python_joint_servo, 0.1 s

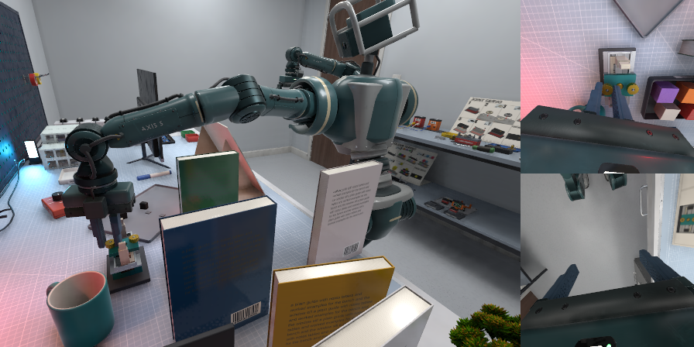R joints 109 11 -83 87 -71 101 -101, 416 15 289, 0 0 -100, 0 100 0, 110. L joints 70 119 -109 42 125 -74 82, -58 801 89, 0 0 -100, -26 -97 0, 19. Torso joints 304. Base. Camera -589 766 432, 79 -48 -38, -50 -86 5
right.servo_j([1.909, 0.191, -1.454, 1.511, -1.244, 1.764, -1.770])
right.gripper.move(0.110)
left.servo_j([1.215, 2.072, -1.899, 0.742, 2.175, -1.292, 1.431])
left.gripper.move(0.019)
torso.move(0.304)
base.move(0.000, 0.000, 0.000)

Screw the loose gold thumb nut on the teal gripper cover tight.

left.servo_j([1.272, 2.080, -1.875, 0.738, 2.104, -1.321, 0.963])
left.gripper.move(0.000)
